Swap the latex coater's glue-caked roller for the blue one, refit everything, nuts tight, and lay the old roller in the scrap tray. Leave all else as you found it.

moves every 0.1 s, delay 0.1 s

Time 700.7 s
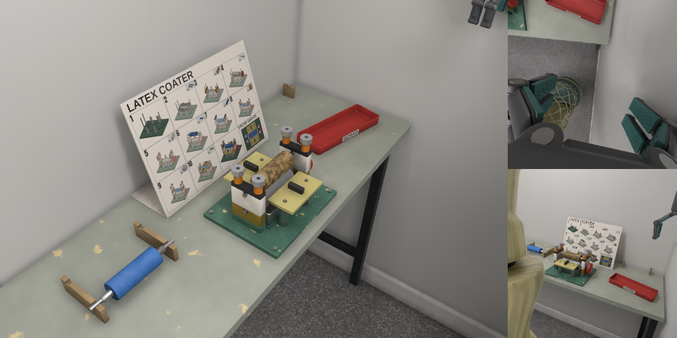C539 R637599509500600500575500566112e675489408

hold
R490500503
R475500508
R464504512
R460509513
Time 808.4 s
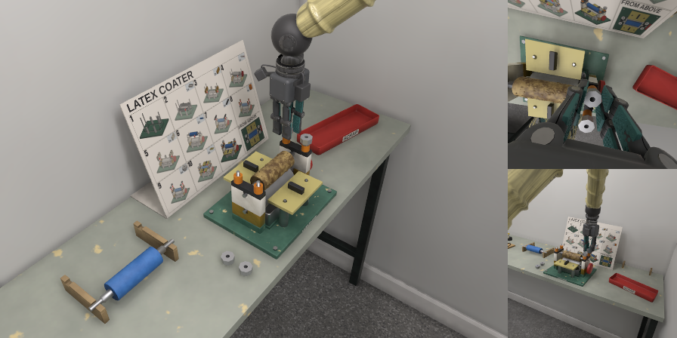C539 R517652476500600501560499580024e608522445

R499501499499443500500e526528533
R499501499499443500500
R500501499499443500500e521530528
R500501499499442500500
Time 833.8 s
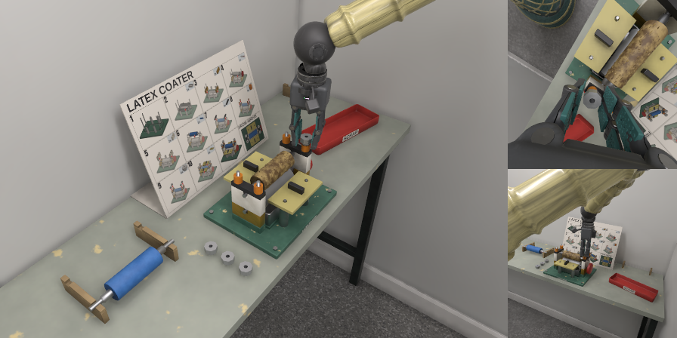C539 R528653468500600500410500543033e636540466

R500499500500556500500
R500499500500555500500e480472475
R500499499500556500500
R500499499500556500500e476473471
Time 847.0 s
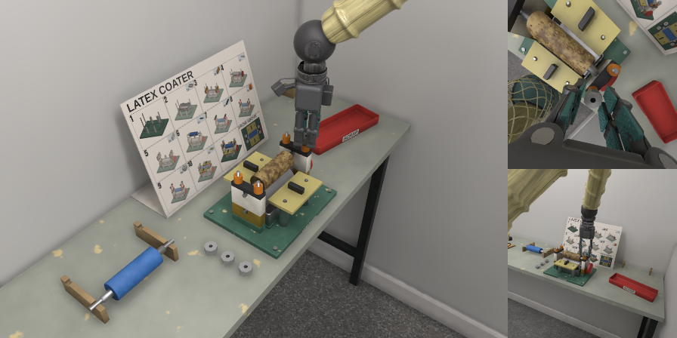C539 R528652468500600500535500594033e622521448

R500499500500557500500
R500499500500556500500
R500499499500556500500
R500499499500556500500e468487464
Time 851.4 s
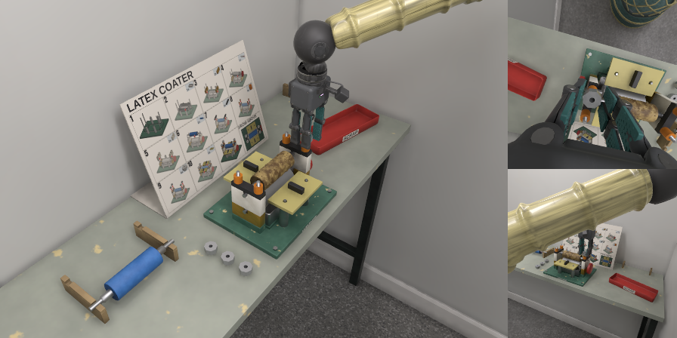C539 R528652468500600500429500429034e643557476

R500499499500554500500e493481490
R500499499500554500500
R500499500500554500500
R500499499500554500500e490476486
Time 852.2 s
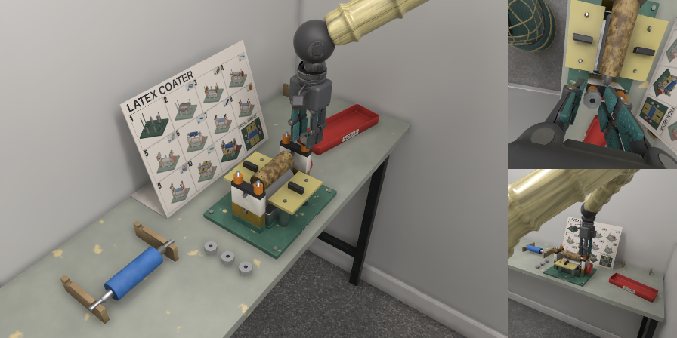C539 R528652468500600500435500576034e634537464

R500499499500556500500
R500499499500556500500
R499499500500557500500e476472470
R499499499501557500500
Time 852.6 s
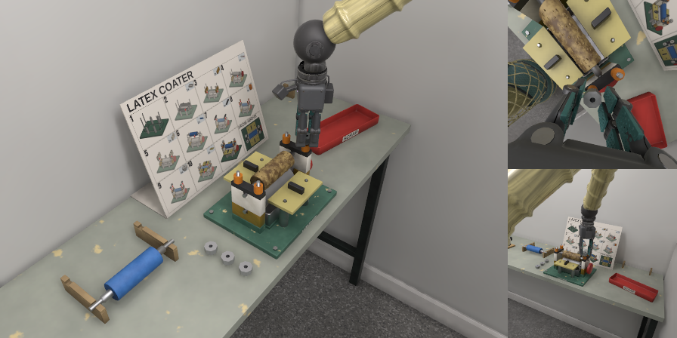C539 R528652468500600500504500600034e625525453

R500499499501556500500e473475467
R500499499500556500500
R500499500500556501500
R500499500500556500500e468482463
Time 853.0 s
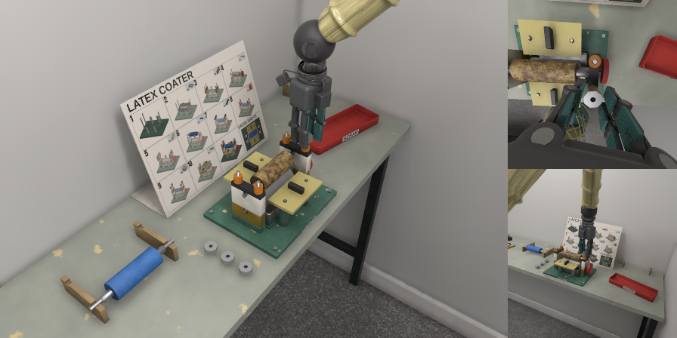C539 R528652468500600500578500563034e613514439

R500499499500557500500
R500499499501557500500e467488464
R500499499501555500500
R500499500500539500500
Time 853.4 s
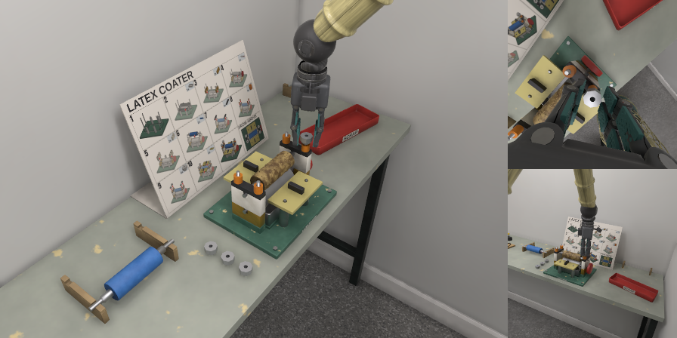C539 R528652468500600500596500472034e599508423

R500499500500517500500
R500500500
hold
R499500499500499500466
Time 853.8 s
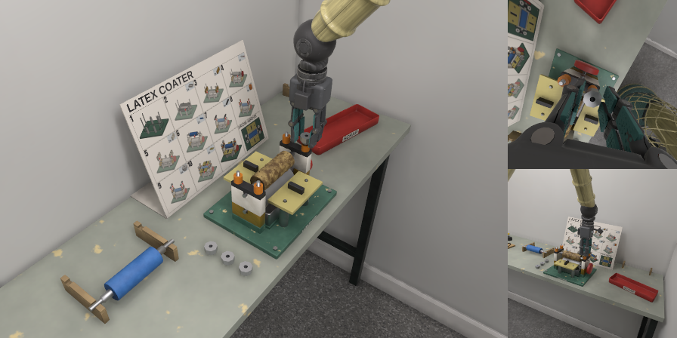C539 R528652468500600500586500449034e593506416

R500500499500498500500
R500500499500496500500
R500500500500481500500
R501500500500460500500
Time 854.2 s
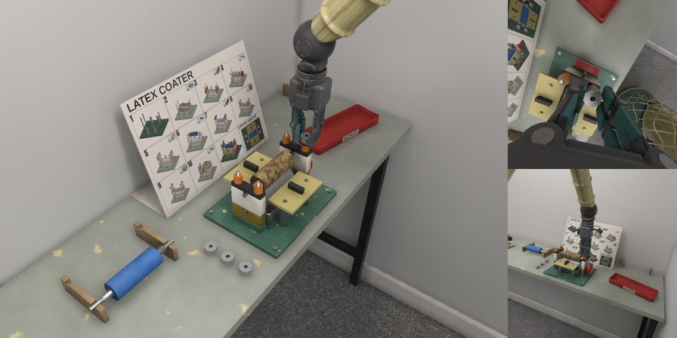C539 R528652468500600500589500455026e593507417

R501500500500446500500e535509537
R500500500499443500500
R500500501499443500500
R500500500499444500500e535520539
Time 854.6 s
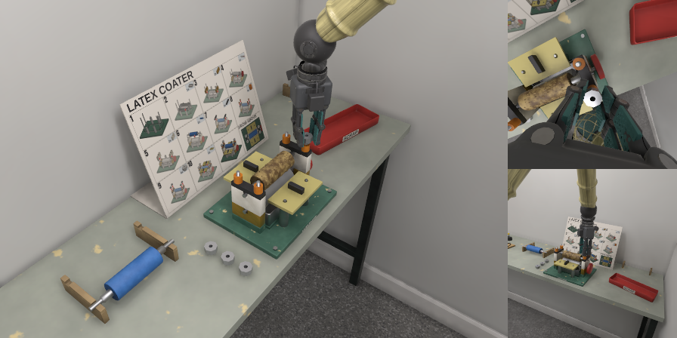C539 R528652468500600501598500520026e605510429

R499500500499444500500
R499500500499443500500e532525538
R499501500500443500500
R499501500499443500500e529530536
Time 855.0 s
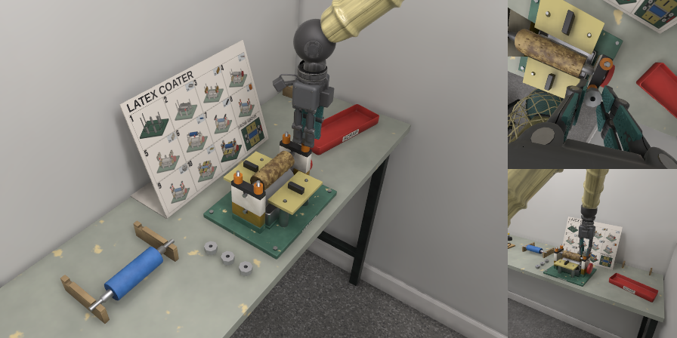C539 R529652468501600500540500592026e619518445

R499501499499443500500
R499501499499443501500e525532531
R498501499499443501500
R498501498499443500500e519533527
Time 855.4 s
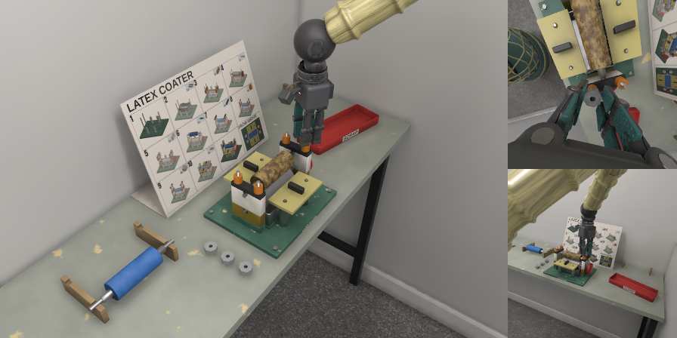C539 R529652468500600501457500590026e630530458

R498501498499444500500
R498500498499445500500e515530521
R498500498499446500500
R499500498498446500500e511527516
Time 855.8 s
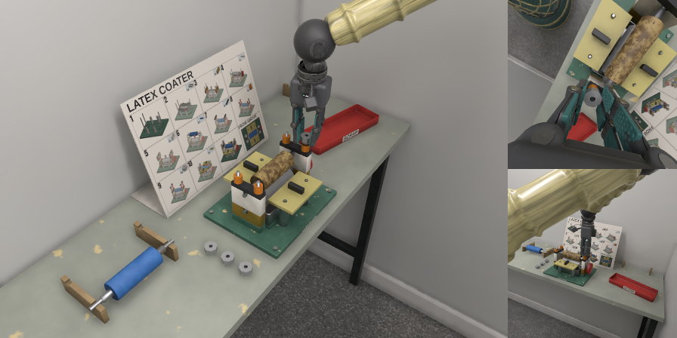C539 R529651468500600501404500529026e637543468

R499499498499446500500
R499499497499446500500e508524513
R499498497499446499500
R500498498499446499500e506520510
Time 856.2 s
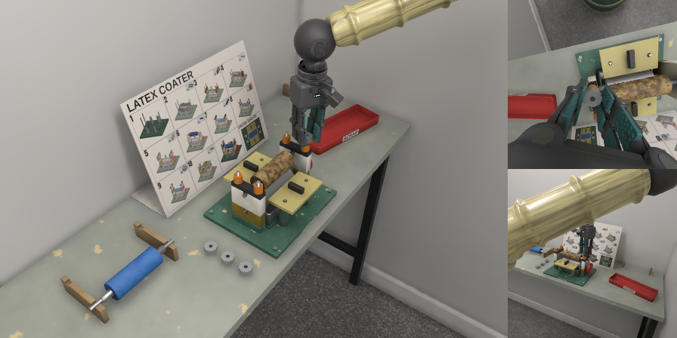C539 R528651468500600500413500451026e642553474

R500498498500454500500
R500499498500475500500
hold
hold
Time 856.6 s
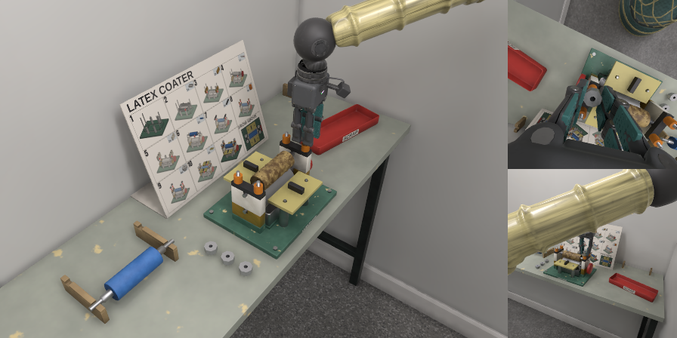C539 R528651468500600500450500413026e643559477

R500486498500504500500
R499475496500509500500
R492477485500521500500e493482492
R485487473500532500500e480476488
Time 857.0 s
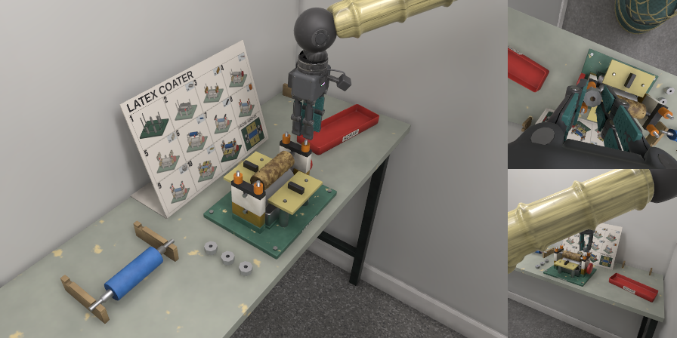C539 R528644467500600500441500419026e644556475

R480495465500536500500
R478498462500537500500
R478499460500537500500
R478500460500537501500e465472477
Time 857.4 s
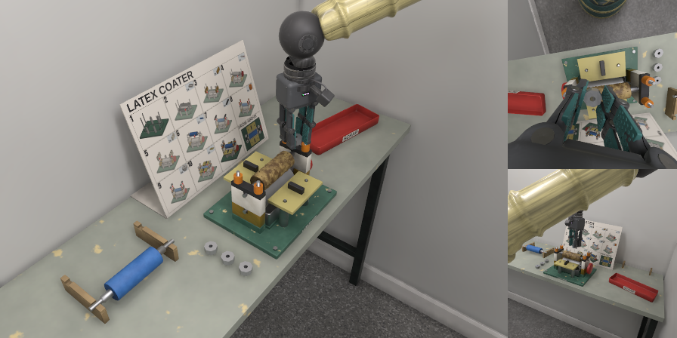C539 R519642452501600501408501461026e632544468

R478502460500537501500
R478503460499538501500
R477503460499538501500
R477504460500537501500
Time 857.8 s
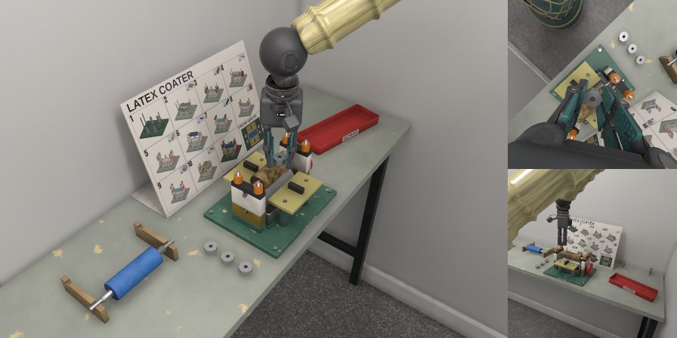C539 R510644435501600500401500517026e616531456

R478507460500537501500e461478463
R479509461500537501500
R479511463499537501500
R479513463499537501500
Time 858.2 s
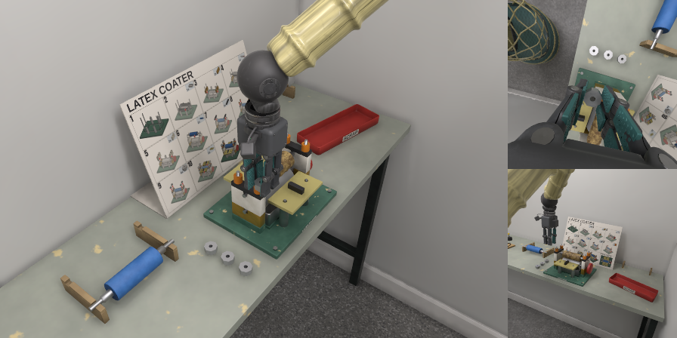C539 R501647420500600501421500561026e598520440

R480517464500537501500
R480520466500537500500
R482524468500538500500e459497456
R483529471500537501500e459502456
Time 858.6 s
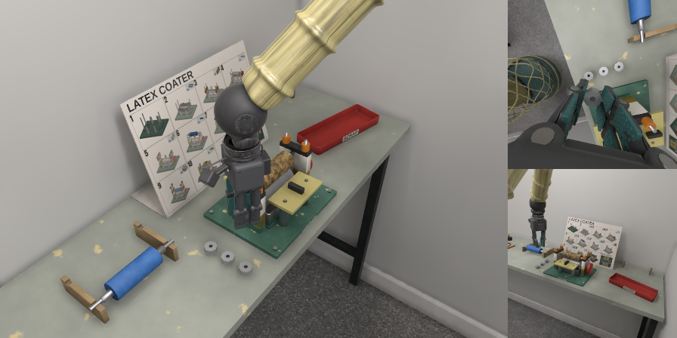C539 R491655403501600500472500596026e580515419

R486534475500537501500
R489537479500537501500
R492540485500537501500
R494542490500536501500
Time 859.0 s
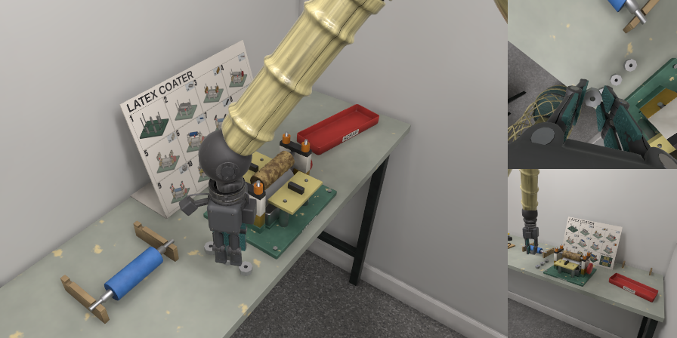C539 R486668393501600500521500598026e562517400

R497542495500528501500
R499539498500517501500
R501529500500508501500
R501518500
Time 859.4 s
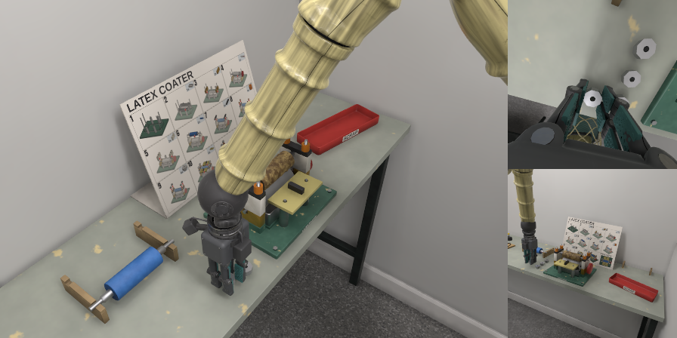C539 R484688391500600500560500580026e547526389

R501507500500500500500
hold
R500502500
hold
R500502500500500500514
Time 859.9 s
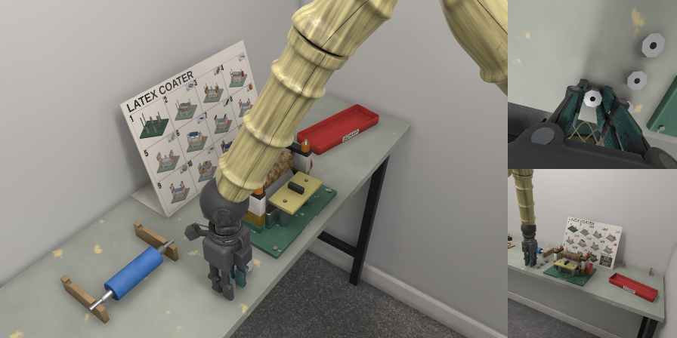C539 R484691391500600500560500580026e545529389

R500502500500500500507
hold
hold
R501496500
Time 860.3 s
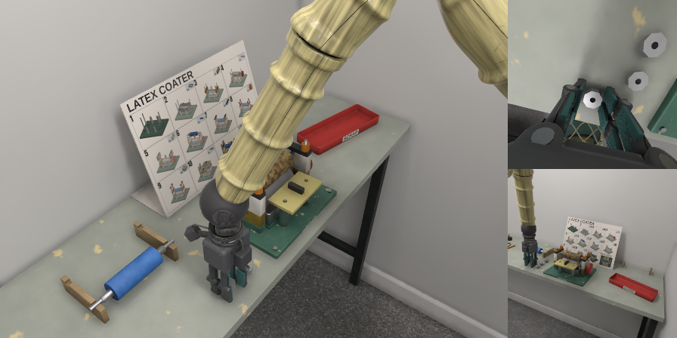C539 R484692391500600500561500580033e544529389

R500482500
R500466501
R502454502e528473504
R502449503e532472505
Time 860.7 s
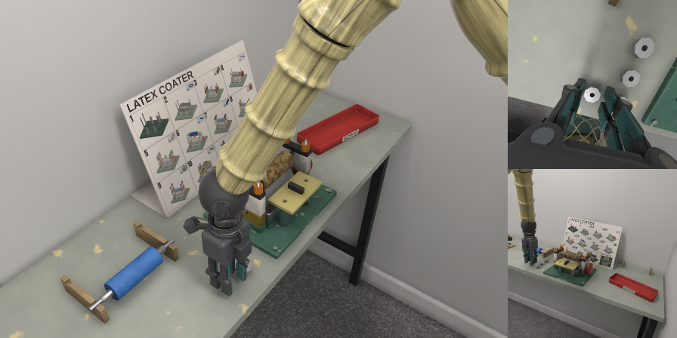C539 R484686391500600500560500580034e549524389

R502449506
R503450510
R506451516
R508453521
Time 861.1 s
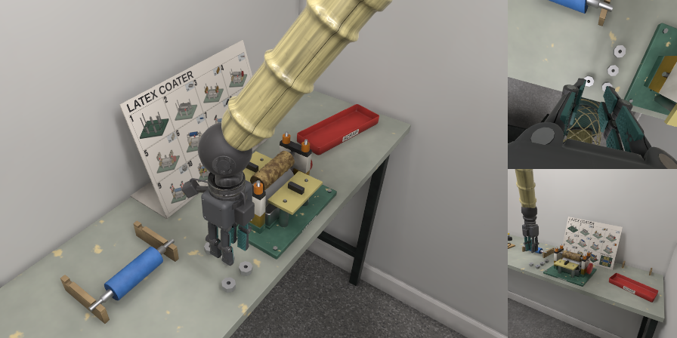C539 R486662394499600500560500580034e564512390

R510458527
R512464532
R515472538e529492523
R517480543e526496526
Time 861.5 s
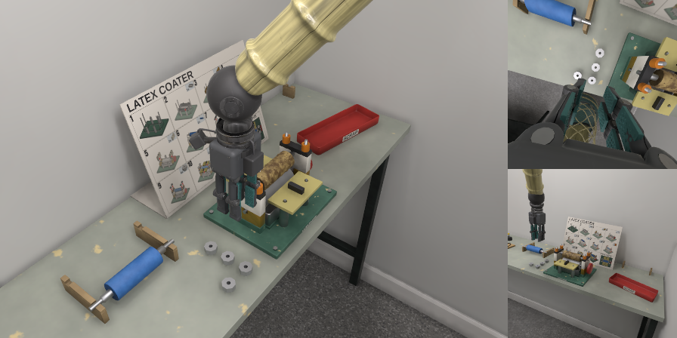C539 R490644405499600500560501580034e579504396

R517489545e521499525
R516498542e515502522
R512511532e504507518
R508524521e493510514
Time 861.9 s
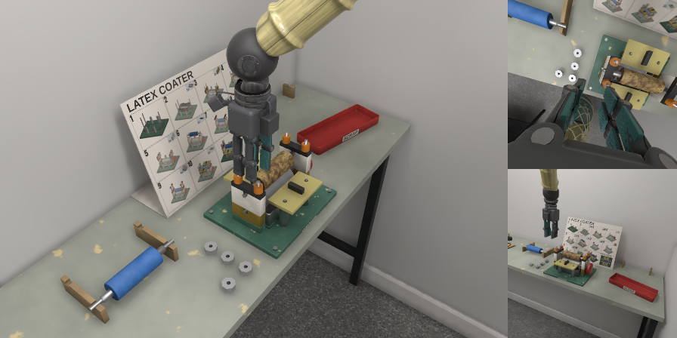C539 R497638424499600500560501580034e589504407

R504537511e482514510
R501542504e476516508
R501534500e479514505
R501522500
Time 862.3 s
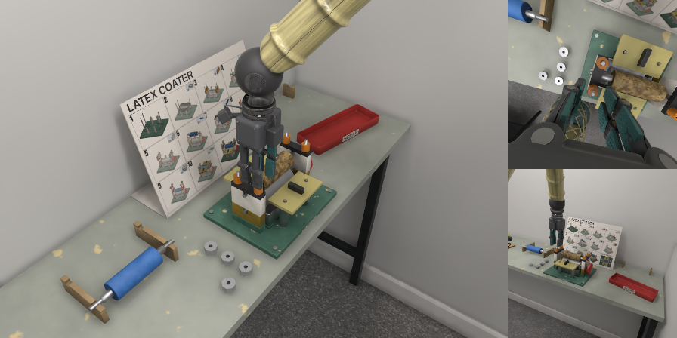C539 R499652430500600500560500580034e583509412

R500510499
hold
hold
hold
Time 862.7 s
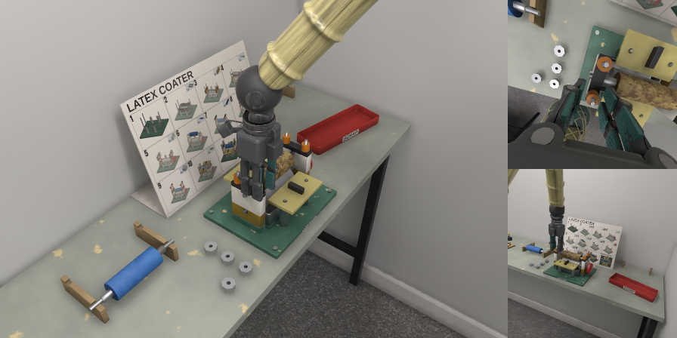C539 R500658430500600500560500580034e579512413

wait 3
R500500500
hold
R501500501
hold
hold
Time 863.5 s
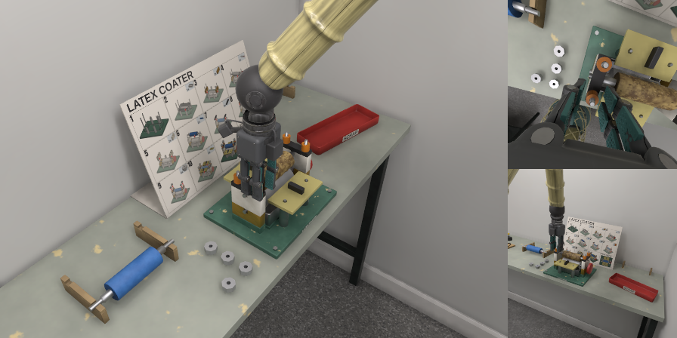C539 R500658430500600500560500580034e579512413

R500499499500500500466
hold
hold
hold
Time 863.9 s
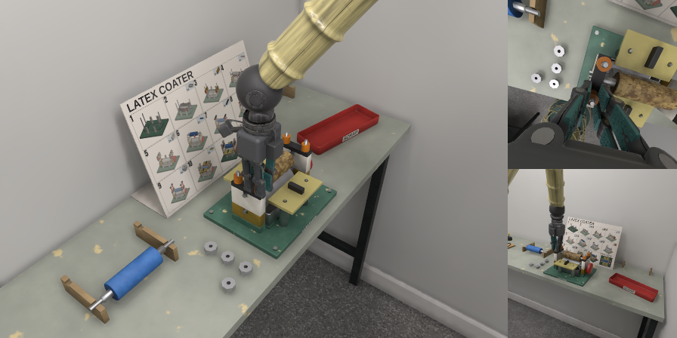C539 R500658430500600500560500580015e579512413

hold
hold
R500495500
R500485500
R500476499
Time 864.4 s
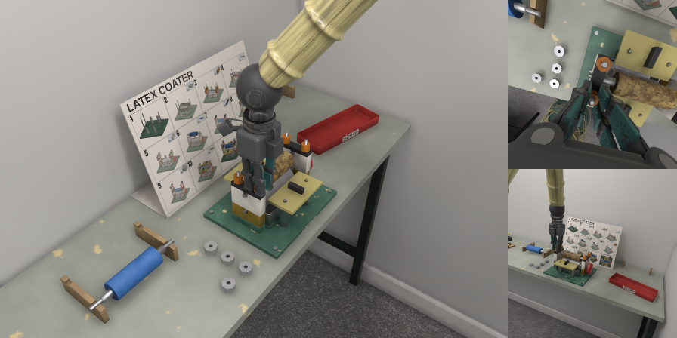C539 R500657430500600500560500580014e580511413

R500470499
R496473495
R489481486
R481492475
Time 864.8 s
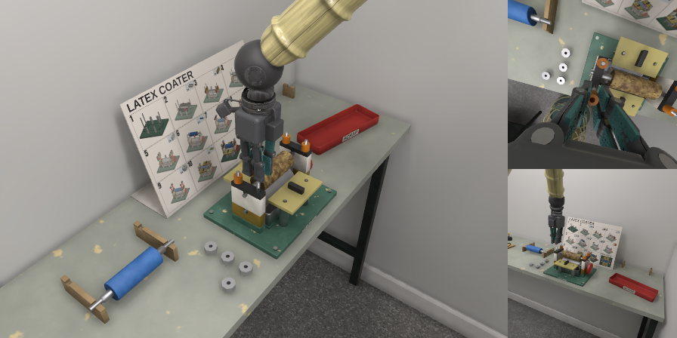C539 R498645429499600500560500580014e586507411

R473499465e479503482
R470507461e473507482
R470516461e469511481
R473525465e466515483
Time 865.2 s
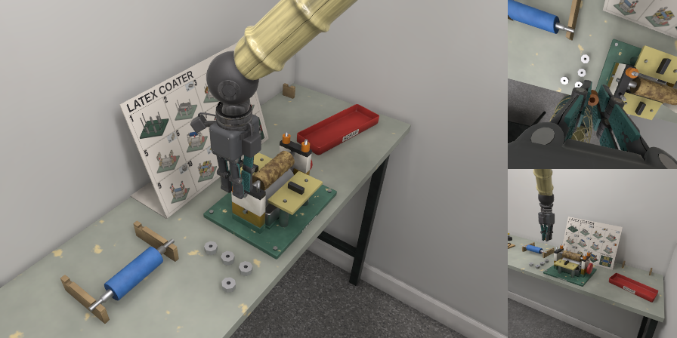C539 R487646414500600500560500580014e578507403

R476533470e465518486
R481541475e465522490
R486546481e465525493
R490549487e467526496
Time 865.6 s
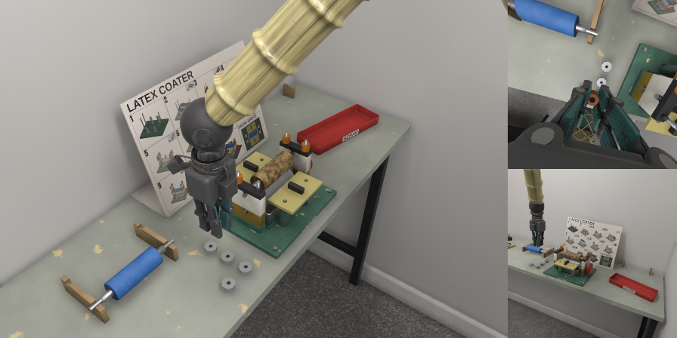C539 R478659403500600500560500580014e562515396

R494551491e468528498
R497550495e471528500
R499545498
R500535500
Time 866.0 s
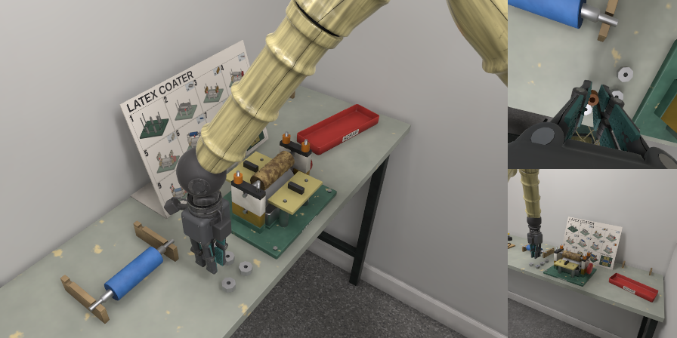C539 R475683398500600500560500580014e548527395

R500523500
R501512501
hold
hold
